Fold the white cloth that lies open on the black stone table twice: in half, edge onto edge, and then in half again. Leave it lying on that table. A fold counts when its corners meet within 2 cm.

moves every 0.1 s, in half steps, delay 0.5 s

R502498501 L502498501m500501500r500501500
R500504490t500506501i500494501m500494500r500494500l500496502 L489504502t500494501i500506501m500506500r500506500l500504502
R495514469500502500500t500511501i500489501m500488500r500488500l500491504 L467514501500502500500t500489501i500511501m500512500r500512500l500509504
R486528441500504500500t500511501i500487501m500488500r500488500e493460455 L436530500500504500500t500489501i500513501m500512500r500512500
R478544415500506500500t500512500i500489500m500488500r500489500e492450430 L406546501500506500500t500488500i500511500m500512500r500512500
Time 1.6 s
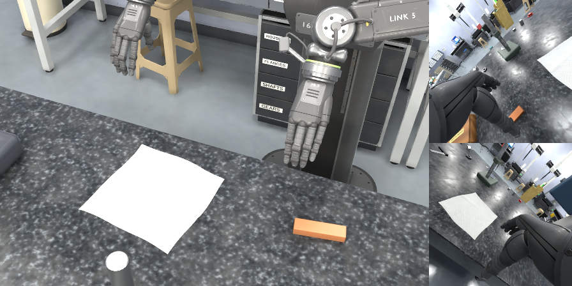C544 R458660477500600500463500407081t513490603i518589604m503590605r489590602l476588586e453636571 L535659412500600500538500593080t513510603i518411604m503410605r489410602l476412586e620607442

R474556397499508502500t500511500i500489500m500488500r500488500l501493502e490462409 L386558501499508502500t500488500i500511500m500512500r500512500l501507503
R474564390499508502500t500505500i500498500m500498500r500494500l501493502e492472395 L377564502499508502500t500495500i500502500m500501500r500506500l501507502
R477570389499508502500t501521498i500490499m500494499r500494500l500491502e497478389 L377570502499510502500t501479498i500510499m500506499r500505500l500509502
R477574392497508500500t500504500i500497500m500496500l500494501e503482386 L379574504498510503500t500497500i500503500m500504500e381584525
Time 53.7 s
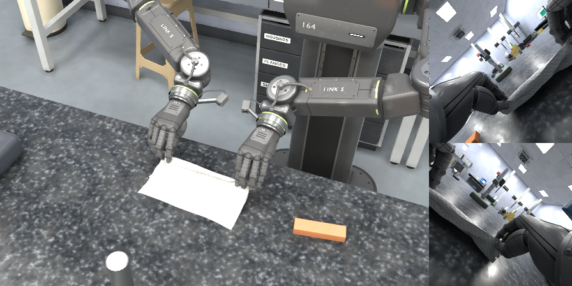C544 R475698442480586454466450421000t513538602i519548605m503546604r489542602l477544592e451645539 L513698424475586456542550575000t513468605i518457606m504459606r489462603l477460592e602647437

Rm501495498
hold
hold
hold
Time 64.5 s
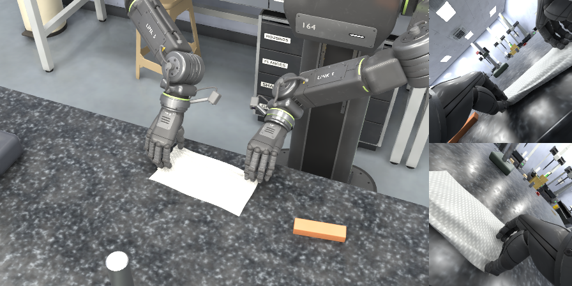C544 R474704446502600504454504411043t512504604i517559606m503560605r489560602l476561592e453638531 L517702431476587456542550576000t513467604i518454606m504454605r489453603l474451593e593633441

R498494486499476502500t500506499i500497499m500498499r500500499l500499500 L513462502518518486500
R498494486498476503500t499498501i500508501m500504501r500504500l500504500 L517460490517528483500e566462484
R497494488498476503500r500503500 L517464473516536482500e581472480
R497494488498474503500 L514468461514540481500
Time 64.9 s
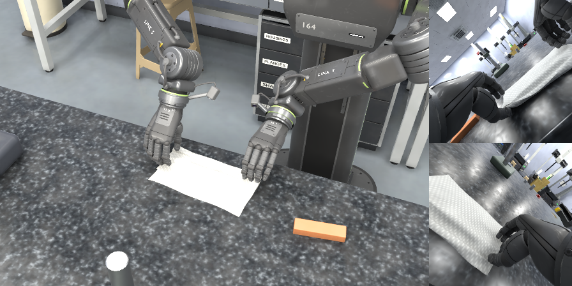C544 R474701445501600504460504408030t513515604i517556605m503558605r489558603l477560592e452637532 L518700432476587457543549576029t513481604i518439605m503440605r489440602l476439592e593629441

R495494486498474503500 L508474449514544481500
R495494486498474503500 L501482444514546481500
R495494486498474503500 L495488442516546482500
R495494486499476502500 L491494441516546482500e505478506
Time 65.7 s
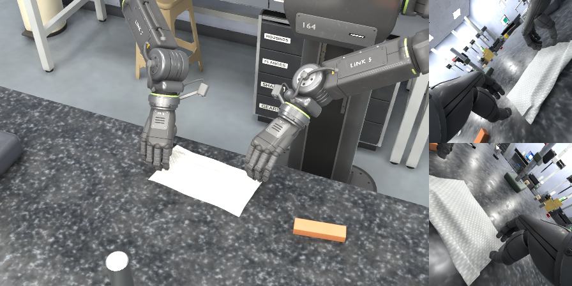C544 R472700441498600502485502401028t512519605i517560605m503559605r489560602l477561592e452636532 L520692425484596479574526562027t513481604i518441605m503441605r489440602l477439592e609619438

R495494486498476503500 L473520468512540487500
R498494486499476502500 L481524481511536488500
R499494492 L489518495509526491500
R501496496498490499500
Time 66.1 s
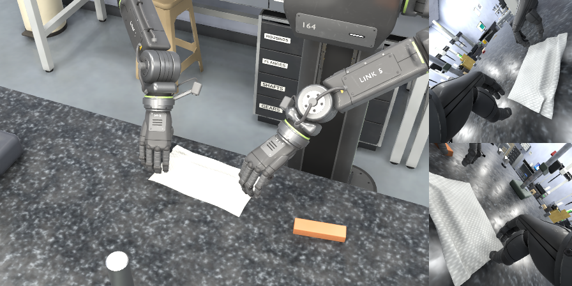C544 R471699438497600501501501400028t512519605i517560605m503560605r489560602l477561592e453636531 L518693414493599492591510541027t513481604i518441605m503441605r489440602l477439592e608617439

hold
hold
L503500502
R503498502
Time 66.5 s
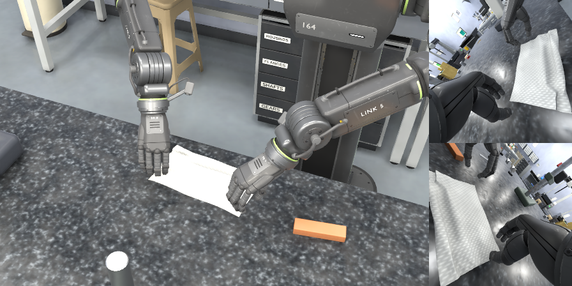C544 R470699436495600500513500401028t512519605i517560605m503560605r489560602l477561592e453636530 L514696410499600498597501525027t513481604i518441605m503441605r489440602l477439592e606628437

L499502504499502502500
R502502501499498502500 L493506507496510502500
R501504498 L485510511492520501500
R502510497499496502500 L476514512489528502500
R502510497 L473516513489530502500
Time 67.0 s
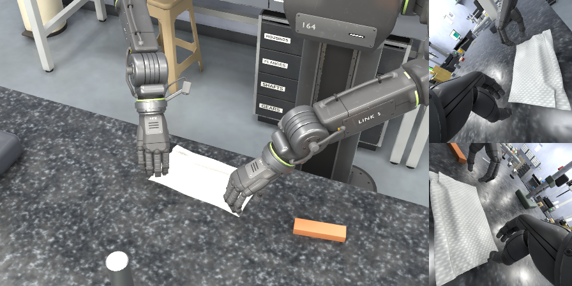C544 R470698436496600499516500401028t512519605i517560605m503560605r489560602l477561592e453636530 L514697410501600500598500520027t513481604i518441605m503441605r489440602l477439592e605632437

R501510498499496502500 L475516514489528502500
R501506498 L483510510492520501500
hold
hold
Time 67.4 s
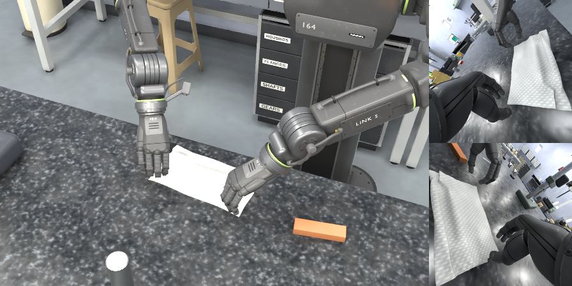C544 R470699435495600498516499401028t512519605i517560605m503560605r489560602l477561592e453637530 L511699411500600496599501512027t513481604i518441605m503441605r489440602l477439592e603635437

L503500502499502502500
hold
hold
hold
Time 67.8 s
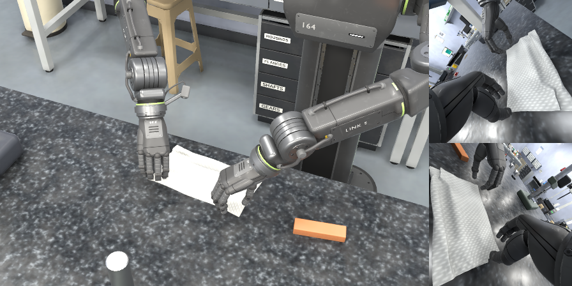C544 R470701435495600498518499402028t512519605i517560605m503560605r489560602l477561592e453637529 L508701412499600492600501499027t513481604i518441605m503441605r489440602l477439592e600639437

R503504502 L502504501
R502510501 L502508501
R502514501 L502512501500502500500
R502512501 L502510501
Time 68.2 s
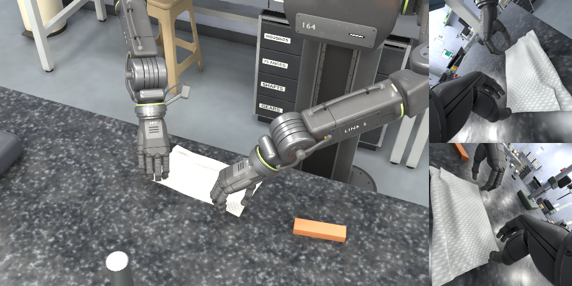C544 R470701435495600498518499402028t512519605i517560605m503560605r489560602l477561592e453637529 L508701412498600491600502499027t513481604i518441605m503441605r489440602l477439592e600639437

R502510501 L502510501
R503508502 L503508502
R503508502 L503508502
R503506502 L503506502
R502506501 L503506500
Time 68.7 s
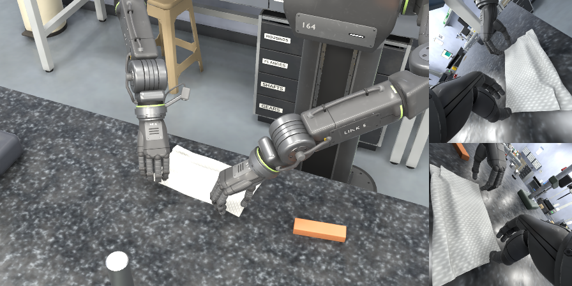C544 R470703435495600498518499402028t512519605i517560605m503560605r489560602l477561592e453638529 L507703412498600491600502498027t513481604i518441605m503441605r489440602l477439592e600641437

R502506501 L503506500
R502508501 L502506501
Rt501500500 L502506501
R502506501t501500500 L502508501
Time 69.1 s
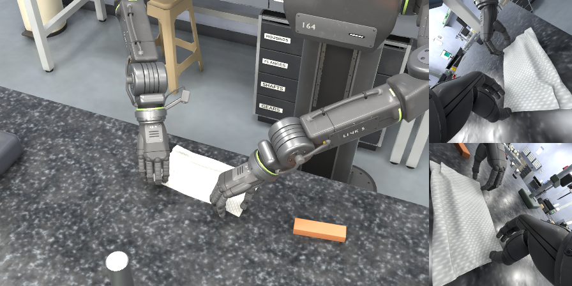C544 R469704435495600498518499402028t512519605i517560605m503560605r489560602l477561592e453639529 L507704412498600491600502498027t513481604i518441605m503441605r489440602l477439592e600642437

R500504500500502500500
hold
hold
Rt502500500i501499500
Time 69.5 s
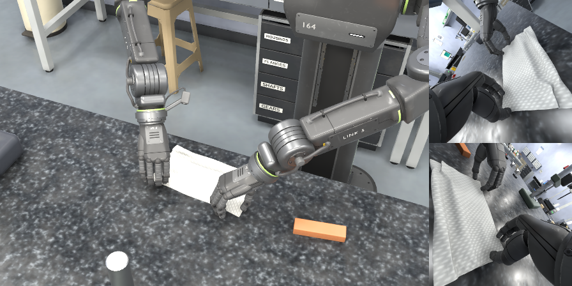C544 R470705435495600498518499402028t512519604i517560605m503560605r489560602l477561592e453639528 L507705412498600491600502498027t513481604i517441605m503441605r489440602l477439592e599643438

hold
hold
hold
R503504500503500502500 L503506500
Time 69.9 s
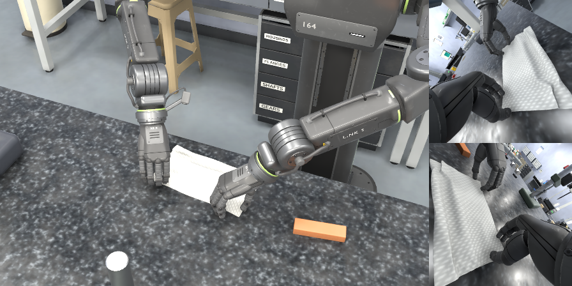C544 R470705435495600498518499402028t512519604i517560605m503560605r489560602l477561592e453639528 L507705412498600491600502498027t512481604i517441605m503441605r489440602l477439592e599643438

R503506500504500501500 L503506500501500498500
Ri499500500
Rt502500501 Li501499501
hold
Ri500501500
hold
Rt503500500 Li500499500
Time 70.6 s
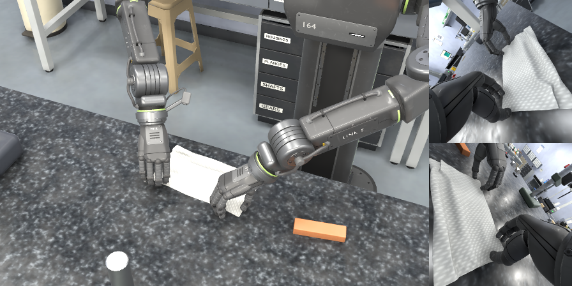C544 R470705435494600499517500402028t512519604i518559605m503560605r489560602l477561592e453639527 L507705412498600491600501498027t513481604i517441605m503441605r489440602l477439592e599643438

L502506501498500499500
hold
Ri500501501
Li500498500
Rt502503500i500499500m500497500r500497500l500497500 Lt500497500i500502500m500503500r500502500l500503500
Rt500505500i500495500m500495500r500494500l500495500 L500506500t500495500i500505500m500505500r500504500l500505500
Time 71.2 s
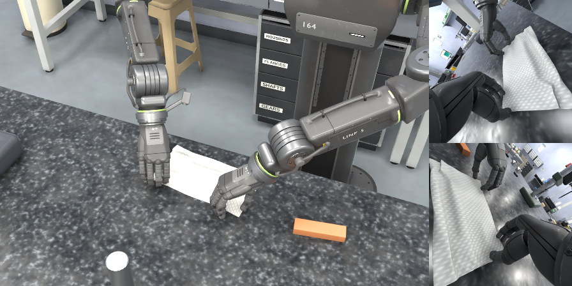C544 R470705435494600500518501402028t512519605i518559605m503560605r489560602l477561592e454639527 L507705412498600491600502498027t513481604i518441605m503441605r489440602l477439592e599643438

R503506500i500494500 L497506500m500505500r500504500l500505500
R506506499t500505500m500495500r500494500l500495500 L496508502t500495500i500506500m500506500r500504500l500505500
Rt500505500i500494500m500495500r500494500l500495500 L496508502t500496500i500506500m500506500r500504500l501505500
R506506499t500505500i500493500m500495500r500494500l500495500 L496508502t500496500i500506500m500506500r500504500l501505500
R506506499t501505500i500494500m500495500r500494500l500495500 L494508501t500495500i500507500m500506500r500504500l500505500
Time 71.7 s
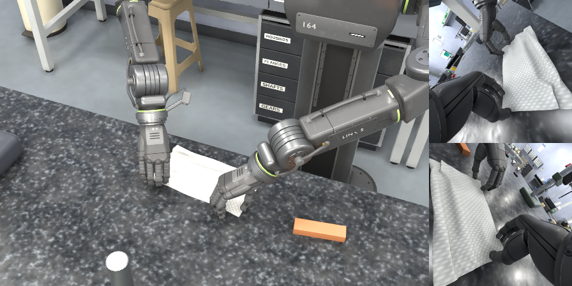C544 R470705435494600500518501402027t513519605i517559605m503559605r489560602l477561592e454639527 L507705412498600491600501498027t513481604i518441605m503441605r489440602l476439592e599643438

R506506499t501506500i500493500m500495500r500494500l500495500 L494508501t500495500i500507500m500506500r500504500l500505500
R506506499t501506500i500492499m500495500r500494500l500495500 L494508501t500495500i500507500m500506500r500504500l500505500
Rt500506500i500492499m500495500r500494500l500495500 L497508500t500495500i500508500m500506500r500504500l500505500
R506506499t500506500i500492498m500495500r500494500l500495500 L497508500t500495500i500508499m500506500r500504500l500505500
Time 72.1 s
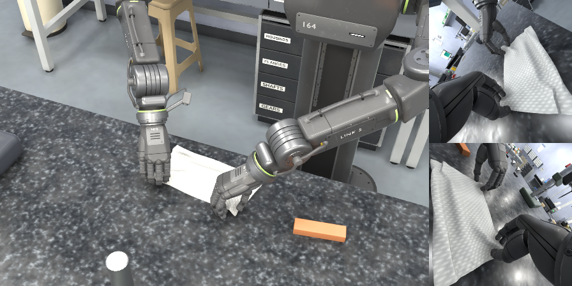C544 R470705434495600500517501402016t512524605i518553606m503552605r489551602l477554592e454639527 L506705412498600491600502498015t513476605i518446606m503449606r489446602l477446592e598643438

Rt500506500i500493498m500494500r500495499l500495500 Lt500495500i500508498m500505500r500504500l500505500
Rt501503499m500494499l500495500 Lt500494500i500503499r500505500l500505500
Rt502508498i499496499m500497498 L502506501t500493499r500505500
Rt502513496i499493498m501495497 Lt501492498i499506498m501503498r500507500
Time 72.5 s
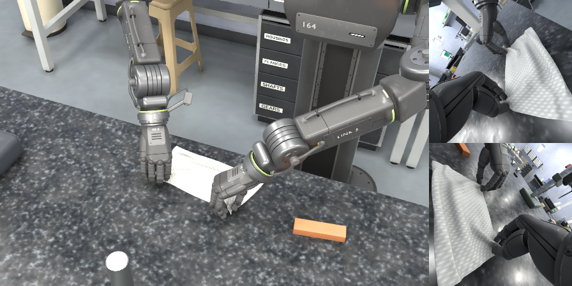C544 R471705434495600500517500402005t512530605i518547606m503547605r489545603l477548592e454639527 L505705412498600491600502498004t513471605i518452606m503455606r489450602l477452592e597643439

Rt503518495i499492497m501495497 Lt501488496i499509497m501505497
Lt501485495i499510496
hold
hold
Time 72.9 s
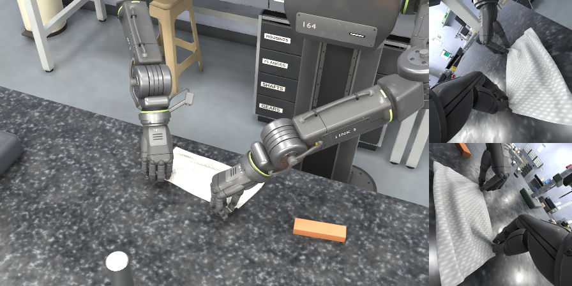C544 R471705434495600500518501402000t511531606i518543606m503543607r489539602l476542592e454639526 L504705412499600491600501498000t512468606i518456606m503460607r489456602l476458592e596644439

hold
hold
hold
R500500503t503519493i498490496m500493496 L502500501502498501500t502483494i498511496m501506497
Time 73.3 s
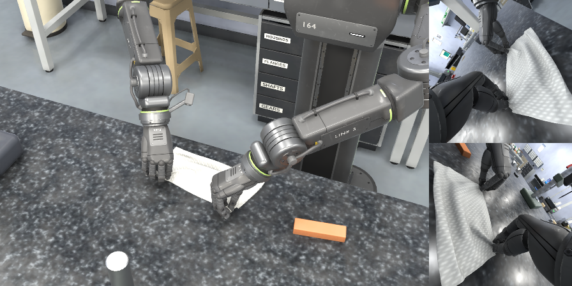C544 R471705434494600500518501402000t511532606i519543606m504545607r489538602l476540592e454639526 L504705412499600491600501498000t512467606i519457606m503460606r489462602l476460592e596644439

R500494503t504526489i498486494m500490495 L502492504t503476489i497515493m501508495
R503482507496502499500t504529487i498484493 L505480506502496504500t503473487i497516493m501509495
R506466509494504498500 L508464513504494505500
R511450518492506497500 L514446522504490508500
R514438525491506496500t505528487 L518434530506488509500i497517493
R517434532491506496500m502491495 L522432538506488509500m502507496e540440492
R520436537489508495500 L525436543506486509500e541434495
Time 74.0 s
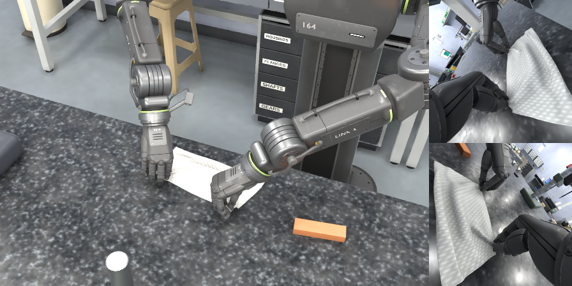C544 R471704434495600500517501402000t510533605i515544606m502544607r489538602l476540592e454639527 L504704412498600492600502499000t513466605i519457606m504460606r489462602l476460592e596643439

R523440544489508495500 L530442551506486509500e543428499
R526448549489508495500 L532448558507486510500e540430502
R526456549491506496500 L532458558507488510500e535436506
R526466546494506495500 L529468556507490507500
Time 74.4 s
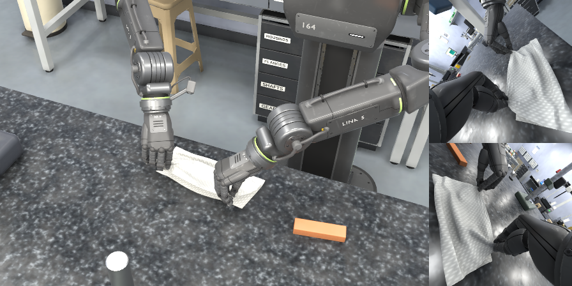C544 R472697436496600496515496401000t511534605i516543606m502543606r489538602l476540592e453637531 L506697416495600493600505504000t512466605i518457606m502462606r489462602l476460592e600638437

R522474538495504496500 L524478545505492506500
R518482530495504496500 L519484536505494504500
R510490520 L514490522
hold
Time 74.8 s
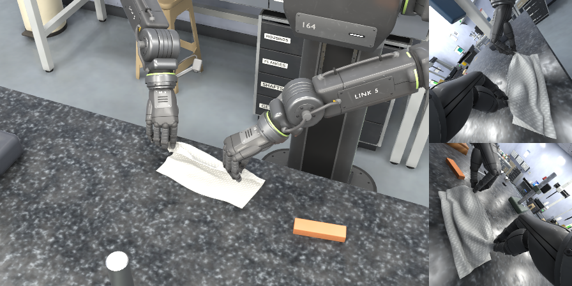C544 R476687444499599489510489401000t511534605i517544606m502543606r489538602l476540592e451635542 L510686425489599496599511513000t512465605i518457606m504461606r489462602l476460592e609623437

hold
hold
L503500502
hold
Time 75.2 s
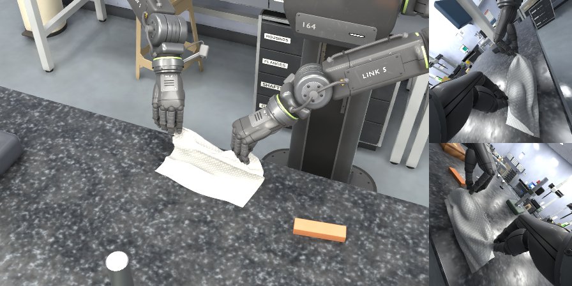C544 R479683449501599486507486401000t511534605i517544606m502543606r489538602l476540592e450636548 L513683431486599498598514517000t512465605i518457606m504461606r489462602l476460592e612617439

R503496502 L502498504
R504486508 L505488511499496502500
R504472515496498499500 L508474520498494506500
R506452526493496500500 L510454534497488508500
R505436534488496499500 L512436545496484512500
R506424539488496499500 L514424552496482512500
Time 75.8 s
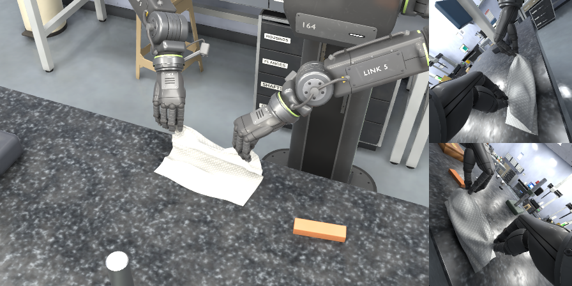C544 R479683450501599486507486401000t511534605i517544606m502543606r489538602l476540592e450636549 L513683431487599498598514517000t512465605i518457606m504461606r489462602l476460592e612617439

R505420538488494499500 L514420552495480514500e525458516
R505418538488494499500 L512418551496480512500e521460518
R504418535487494498500 L512420548496480512500e519462519
R504424532488496499500 L510424544496482512500e516466519
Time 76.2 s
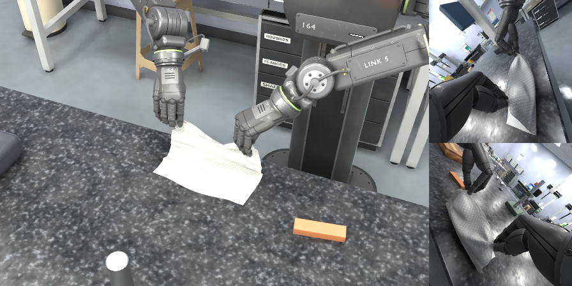C544 R479679452501599484508484402000t511534605i517544606m502543606r489538602l476540592e450636553 L514679434484599497596516521000t512465605i518457606m504461606r489462602l476460592e614611441

R503432527488496499500 L509432539496484512500e513470517
R502444521491496499500 L508444530499488509500
R503456517 L506456522498490506500
R502466511496498499500 L505466516499492504500
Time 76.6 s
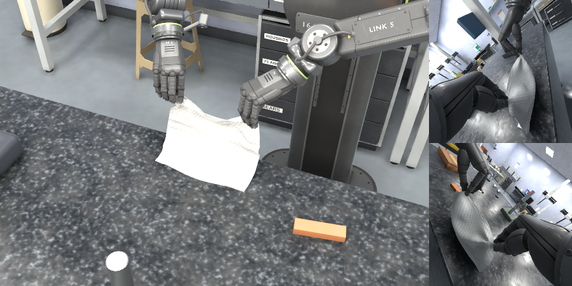C544 R480666458502597477511477403000t511534605i517544606m502543606r489538602l476540592e451636561 L515666442478597492592523530000t512465605i518457606m504461606r489462602l476460592e618604443

R503476510 L503476512
R503484507 L504484508
L504490505499498502500
L503496502
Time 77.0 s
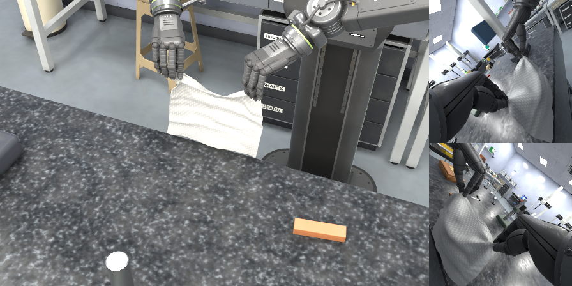C544 R480656462504596471512471405000t511534605i517544606m502543606r489538602l476540592e452636566 L516656448473596488588529538000t512465605i518457606m504461606r489462602l476460592e620600446

hold
hold
hold
hold
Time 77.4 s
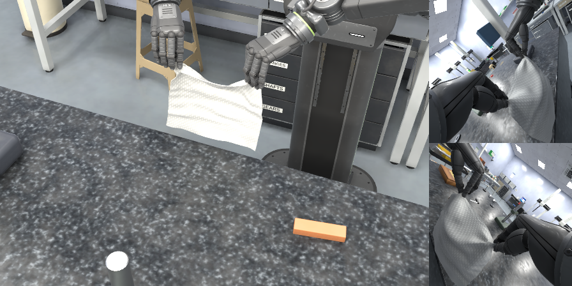C544 R480652463504595470513470406000t511534605i517544606m502543606r489538602l476540592e452636567 L516653449472595487586531540000t512465605i518457606m504461606r489462602l476460592e620598447

hold
hold
hold
hold
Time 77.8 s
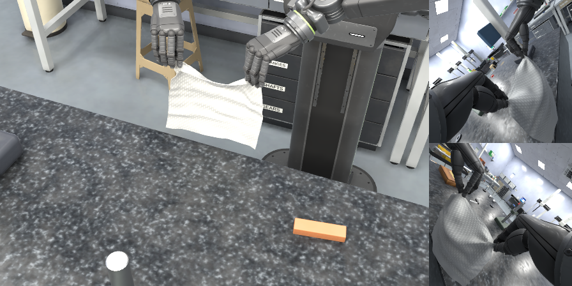C544 R480652463504595470513470406000t511534605i517544606m502543606r489538602l476540592e452636567 L516652450472595487586531540000t512465605i518457606m504461606r489462602l476460592e620598447

hold
hold
hold
hold
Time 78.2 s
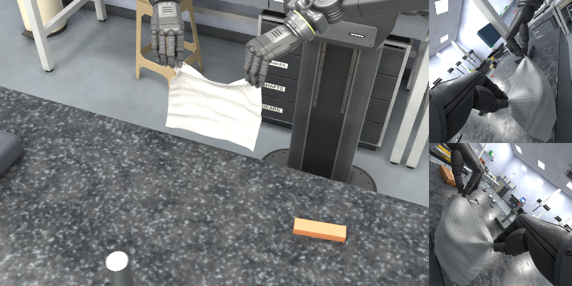C544 R480652463504595470513470406000t511534605i517544606m502543606r489538602l476540592e452636567 L516652450472595487586531540000t512465605i518457606m504461606r489462602l476460592e620598447

hold
hold
hold
hold
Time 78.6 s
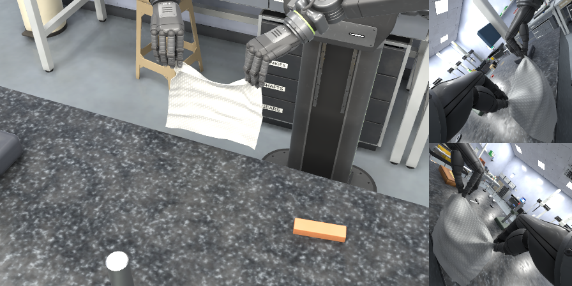C544 R480652463504595470513470406000t511534605i517544606m502543606r489538602l476540592e452636567 L516652450472595487586531540000t512465605i518457606m504461606r489462602l476460592e620598447

hold
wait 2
R508502516 L507500517501500498500
R515508533503498502500 L514506535504500495500
R521520552508498503500 L521518552504502491500
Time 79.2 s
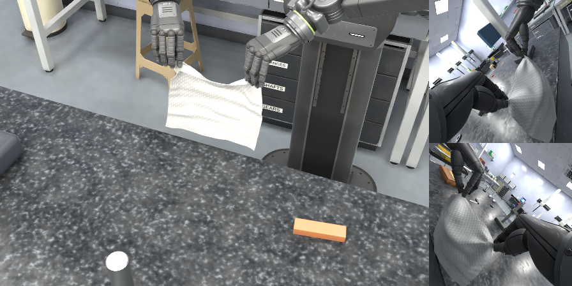C544 R480652463504595470513470406000t511534605i517544606m502543606r489538602l476540592e452636567 L516652450472595487586531540000t512465605i518457606m504461606r489462602l476460592e620598447

R527534562513500502500 L524534562507500487500e484490508
R524558552513500502500 L521558552507500487500e476504500
R515576533512500501500 L515578533505500489500e468522489
R504588505 L505588506e469542478
R494588481 L497590480e472554470
